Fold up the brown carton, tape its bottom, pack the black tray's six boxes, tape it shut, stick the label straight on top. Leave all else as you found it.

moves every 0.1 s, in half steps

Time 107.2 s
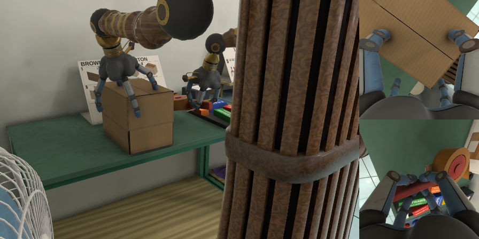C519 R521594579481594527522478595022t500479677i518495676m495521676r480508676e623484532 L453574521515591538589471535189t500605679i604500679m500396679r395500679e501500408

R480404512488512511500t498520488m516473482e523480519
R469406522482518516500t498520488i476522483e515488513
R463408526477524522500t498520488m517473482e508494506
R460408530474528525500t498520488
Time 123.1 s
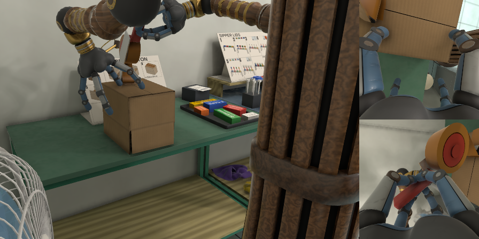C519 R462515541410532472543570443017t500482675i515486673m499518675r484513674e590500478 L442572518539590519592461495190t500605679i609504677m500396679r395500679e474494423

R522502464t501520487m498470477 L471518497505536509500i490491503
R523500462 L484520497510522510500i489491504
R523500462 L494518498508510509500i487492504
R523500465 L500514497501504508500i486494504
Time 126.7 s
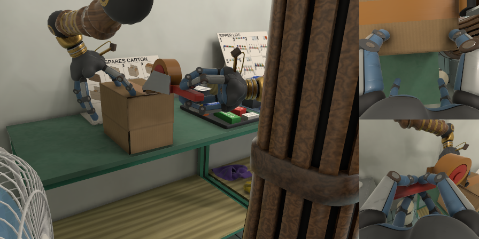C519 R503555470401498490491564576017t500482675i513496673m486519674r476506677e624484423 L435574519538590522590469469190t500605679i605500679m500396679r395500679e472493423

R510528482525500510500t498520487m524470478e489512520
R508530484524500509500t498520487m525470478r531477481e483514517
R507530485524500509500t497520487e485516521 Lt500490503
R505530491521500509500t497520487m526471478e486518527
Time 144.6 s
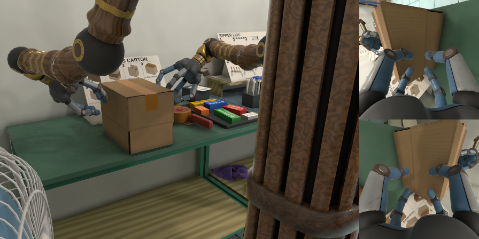C519 R487581565435562456424446536076t500452679i547500678m500548678r452500679e574529500 L425581523566562543502556417050t500535679i534500679m500465678r465500678e456521424

hold
R503500500499500502500 L501498498
hold
hold
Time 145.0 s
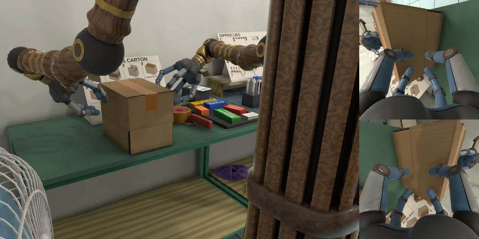C519 R487581565435561456424446536076t500452679i547500678m500548678r452500679e574529500 L425581523566562543502556417050t500535679i534500679m500465678r465500678e456521424

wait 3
R503496500
hold
R503498500
hold
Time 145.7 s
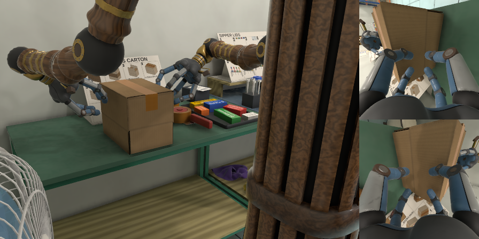C519 R487581565434561456424446536076t500452679i547500678m500548678r452500679e574529500 L425581523566562543502556417050t500535679i534500679m500465678r465500678e456521424

hold
R500498497t500505500i496500500m500496500r505500500 L504498501
R497498495t500511500i490500500m500490500r511500500 L509498502
R492498491t500512500i489500500m500489500r511500500 L512498504
R487498487503500500500t500505500i491500500m500490500r505500500 L515498507
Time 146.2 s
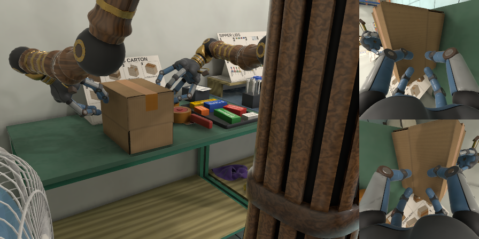C519 R486581564435561455424446536059t500462679i540500678m500540678r460500679e574529500 L426581524566562543502556417050t500535679i534500679m500465678r465500678e456521424

R486498486t500504500i496500500m500496500r505500500 L518498510
R486498486502500501500i499500500m500499500r502500500 L518498510
R486498486t500507498i493500498m500494498r509500497 L519498508
R486498486502500501500t500501500i499500500m500499500r502500500 L518498507
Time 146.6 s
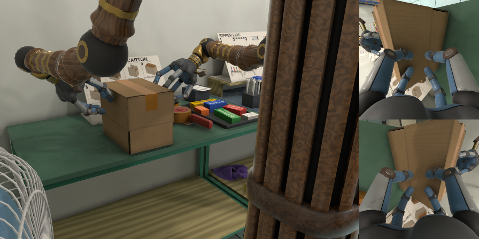C519 R483581561435562456424445535050t500466679i535500678m500536678r465500678e574529498 L430581526566562543502556417050t500535679i534500679m500465678r465500678e458522424

R490498490t500505498i493500497m500492497r507500497 L513498506
R495498493t500497501i503500502m500502502r497500502 L507498504i501500500
Rm501503502r498500501 L509500502
Ri507502504m502506503 Lm502498501
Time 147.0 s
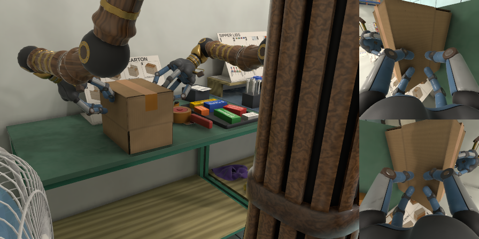C519 R481581560434562457425444535043t500468678i530499676m498530677r468500678e574529497 L431581527566561543502556417048t500535679i533501678m499467678r465500678e459522424

Ri508502504m502507504 Li503498501m502497502
Ri509502504m502508503 L507500501500500500500m503497502
R497498495i509502504m502508503 Li504498502
R495492493i510502504m502509503 L507494501i504497502m503496502
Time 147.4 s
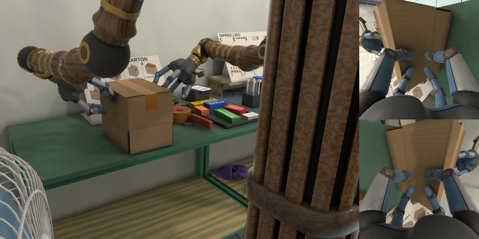C519 R482581560434561457425444535046t500465679i531499678m500531678r466500679e574529497 L431581527566561544503556417048t500535679i533502678m498468678r465500678e459522424

R495482493i510502504m502510503 L507484501498500499500i505497502m504495502
R497468495490500500500i511502504 L510468500496500492500m504494503
R498456493480500499500m502511503 L510456500491500482500i506495503m505494503
R496450492467502499500i511502503 L510452500486498470500i507495503m505493503
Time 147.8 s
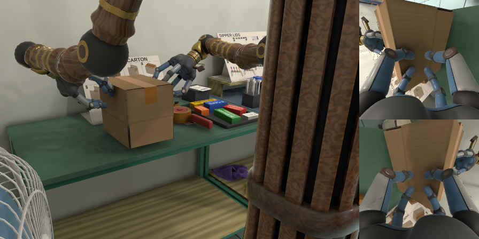C519 R482574560434558453425447540048t500465679i532500678m500533678r466500679e573529499 L431574526570558542507553416048t500535679i532502678m498468678r465500678e457521425

R496450489457504499500i512502503 L513452500482496459500i507495503m505493503
R496456486452504499500i512502504m501511504 L516456500480496455500i508494503m505493503
R497460485449506499500i513502504 L518460497478494454500
R498464483447510498500 L519466495478492454500m505492503
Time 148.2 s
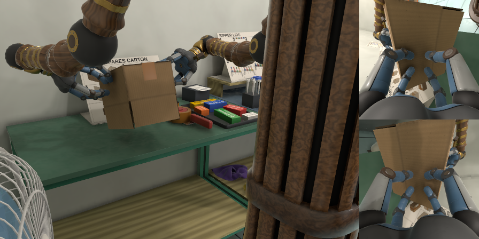C519 R482564559432539439427466559048t500465679i532500678m500533678r466500679e569526505 L432564525584539539526534410048t500535679i533501678m499467679r465500678e451516430

R498470480448510497500i514502504m501511504 L522470495478490454500i509494503
R496474479448512497500i514502505m501511504 L523474493477486455500m505492502
R495476478450516495500 L525478495476484457500
R496480476451518494500m500511504 L525482495475484459500m505493502
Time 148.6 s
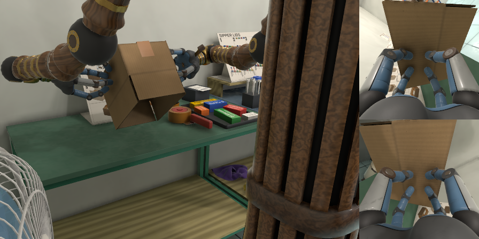C519 R483557556425516436435495575050t500465679i534502678m502535678r466500679e570527504 L434557524588516544544506410051t500535679i535498678m501464679r465500678e452517430

R497484475452516492500i513500505 L527484496475484459500i508498503
R495486478455516489500i513499505m498509504 L527484496470484460500i507499503m503495502
R495486478456514485500i513498504m497508503 L524488496467486465500m501497502
R495488481455508479500i512497504m496507503 L523490498463492467500i505500502
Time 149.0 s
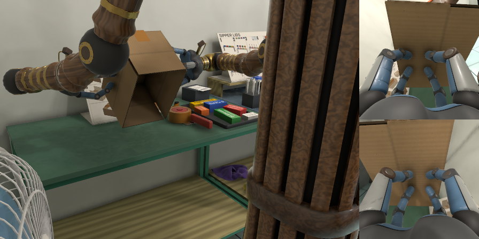C519 R483554554418503443445524580053t500465679i536503679m503538680r466500679e576530496 L436554522584502554553477418053t500535679i537497679m504462679r465500678e459522426

R494492485456502475500i511496504m496506503 L520492501458498469500i505501502m499498502
R493498486456498472500m495505503 L516496503457502470500i504502502m499498502
R492500488456498472500i509496503 L516502503457504470500m498499502
R492506488457496470500i508496503m495505502 L516508503457504470500i503503502m498499502
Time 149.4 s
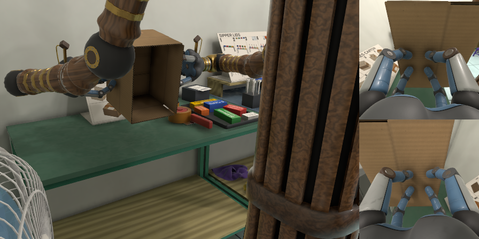C519 R484553553416500446458563565052t500465679i538501680m501537680r466500679e577531494 L437553522582500557544437436051t500535679i537498679m502464679r465500678e461523424

R492510488457496470500i507496503m496505502 L516510503457502470500m498498502
R492514488457502470500m496505501 L514514501457498473500m498497502
R493520489460506470500i506497502m497504501 L514520501457496473500i504502502
R495522491463512470500i504498501 L513524500458490476500
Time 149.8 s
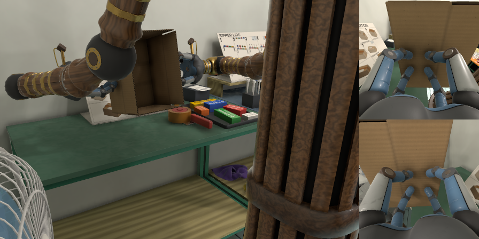C519 R484557552415501448476588541054t500465678i540499681m498539681r466500678e578531494 L437557521581501559529412462050t500534678i536499679m502465680r465500678e463524424

R496526492465518467500t500500501m500501500 L512526502457484480500m497498501
R497528495468520463500i496501499m502496499r499499501 L509528502454480483500i502502501
R497530495469520462500i493502498m503495498r498498501 L509532502453480485500t500503502i498500499m500502499r499503502
R495534496470520460500t500495502i493502497r498497501 L506536505453480488500t500504502i496499498m501502498
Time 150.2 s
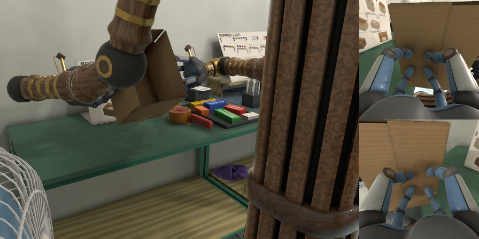C519 R484563553411510457502598520050t500469677i541498681m498539681r467502678e585533488 L437563521575510566519402493050t500532677i539501681m499463681r466498678e469527419

R493538499473518460500t500494503r497497502 L505538507452482489500t500505503
R492542501475516459500t500493503r497496502 L504542508451484491500r499504502
R490546502474514456500t500492504 L502546510449484492500t500506503
R489548504474512456500r496496502 L503550513449486492500r498505501
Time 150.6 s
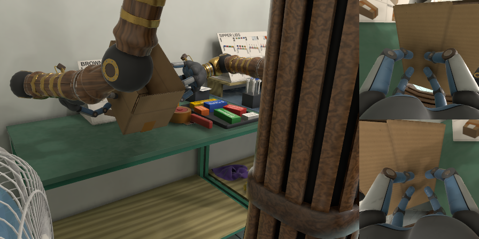C519 R485574555412532464536593493046t500469677i535500679m500535679r467501678e587533486 L435574522567531567507407535047t500532678i535500679m500465679r467498679e472528417

R487552503475512454500t500491504 L503554513448490494500t500507503
R485558506475508451500t500490504r496496502 L500560516447492495500r497505501
R484564507475506454500t500489504 L500566516447494495500t500508503r496504501e463482529
R484568507480504458500r495496502e434484539 L502570517451496496500t500509503
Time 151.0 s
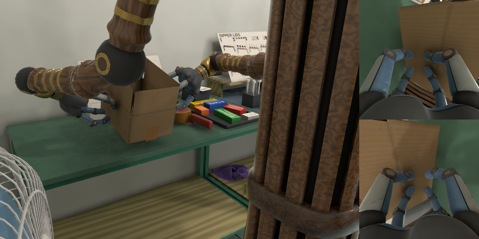C519 R484588558424551461563573472047t500468678i535500679m500535679r467500679e579531492 L433588524566551556498427568047t500531678i535500679m500465679r467500679e466525422

R486566504484502463500t500489504 L501568514460498498500t500510504
R488552498490500474500t500489504 L505554509473500501500t500511504r495503501
R491538495497498485500t500488504 L511540506485500503500t500511504
R494522492499498492500r494498502 L513524503493500502500t500512504r495503502
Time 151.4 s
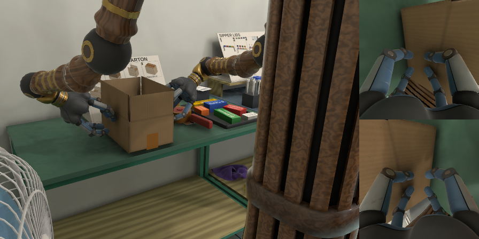C519 R483600560434561456575557465048t500467678i535500679m500535679r467499679e570528498 L431600525566560545496443582047t500532678i535500679m500465679r467501678e459521429

R494512492 L513512503r494502502
Rt500488504 Lt500513504
Rt500488504r493500502
Rt500488504 Lt500513504
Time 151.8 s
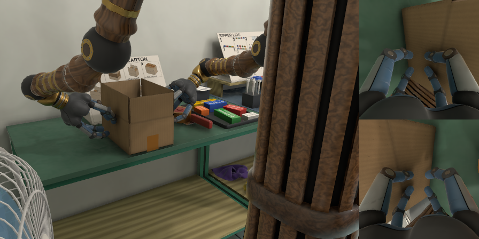C519 R483602559434561456575556465049t500466679i535500679m500535679r466498679e570528499 L431602525565561545496443582048t500533678i535500679m500465679r467502678e459520429

L512502504t500513505r493500503
Rt500488504r493501502 Lt500514505
Rr493501502
R494502492t500483503i504500500m500503500r489502501 Lr492499503
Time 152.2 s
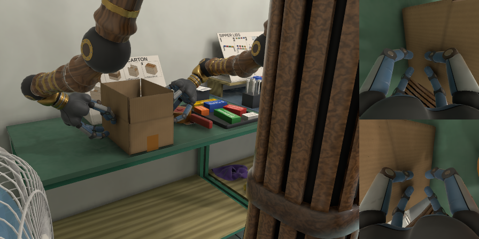C519 R483602560434561456575556465050t500466679i535500679m500535679r465499679e570528499 L431602525565561545496443582049t500533678i535500679m500465679r467502678e459520429

R498500496t500476503i509500501m500509500r483502501 L507500501t500514505
R503494500t500469501i514500500m500514500r476501500 L501494496t500514505r492499503
R510480503t500466500i515500500m500516500r473500499 L495480491t500513504r494499502
R516460505t500473499r477500499 L490462487r500499500
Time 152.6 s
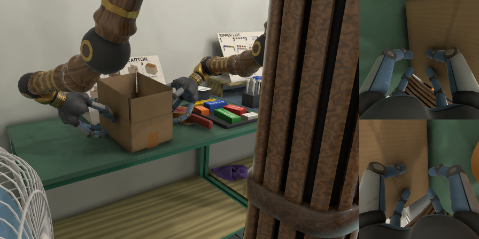C519 R485600561435562456576555465086t500442679i547500679m500547679r448501678e570528499 L429600524565561545496444582056t500540681i535500679m500465679r459501681e459521428

R518436510r483500499 L486438486t500507502r505499498
R522422511503498500500t500499499i496500498m500495498r502500499 L480420486500502503500t500499500r506500498
R533422514507494501500t500521498i480500494m500480494r527499496 L476414488501506508500t500491497r505500498
R546436517514486499500t500502500i502500500m500501500r502499501 L466418491500512518500t500489496
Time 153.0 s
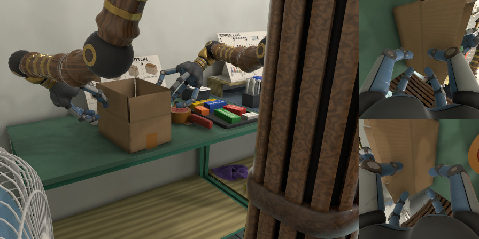C519 R490585563436563457576556469095t500432678i547500677m500547677r440500677e573529497 L425584521564563544499443582059t500544682i535500679m500465679r464500679e461522425

R566462523528476497500t500501501i507500502r498500502 L452430492499520533500t500491497
R587490527539466496500t500499501r495500502 L440444495498526547500
R602510529546458494500t500511501r504500501 L430458497496534559500
R611520531549452491500t500512500r505500500 L427464497492538563500
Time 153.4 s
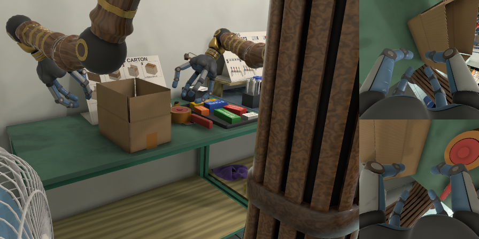C519 R511583571450579465582557511093t500440679i553500679m500553679r444500679e578530496 L409572519542586530540453579050t500535679i535500679m500465679r465500679e457520426

R612524530550450486500t500502500i499500500m500499500r501500500 L424466498489542564500
R612524530548448482500t500508498i485500496m500485496r516500496 L426468496485544560500e463478514
R612524530544444481500t500503500i501500500m500501500r502500500 L430470497481540554500e463476514
R611526529541442479500t500508499i492500498m500492498r509500498 L440476498483536546500
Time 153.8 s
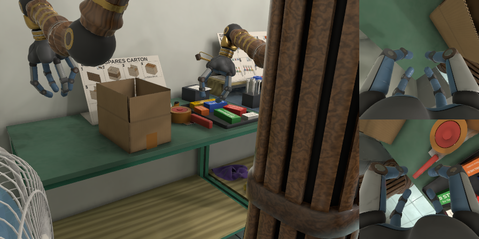C519 R536589578471594479572535560080t500448678i547500677m500547677r452500677e584532493 L392566518508599512576486564050t500535679i535500679m500465679r465500679e450517429

R611526531537442476500t500499501i508500502m500508502r494500502 L459482500489526532500
R610526530533442475500 L476488498492516519500
R599522527527446476500 L490494497495506509500
R586520521521454478500
